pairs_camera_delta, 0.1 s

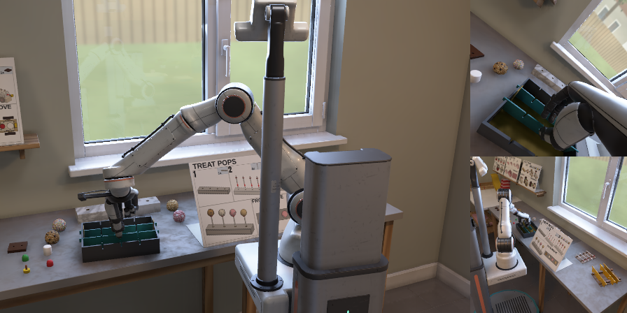R -394 246 1699, 3 91 41, -28 -39 88, 18, tips 22 47 176, 34 86 178, 9 86 177, -14 57 93, -30 55 85. Base. Camera 832, 2 -95 -30

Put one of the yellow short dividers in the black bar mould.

position x=+3 y=-40 z=-10 rotation rx=-0.1 ry=-0.1 rz=+0.4 grip=-1 thumb thumb_x=+0 thumb_y=+0 thumb_z=+0 index index_x=+0 index_y=+0 index_z=+0 middle middle_x=+0 middle_y=-1 middle_z=+0 ring ring_x=+0 ring_y=+0 ring_z=+0 little little_x=+0 little_y=+1 little_z=-1
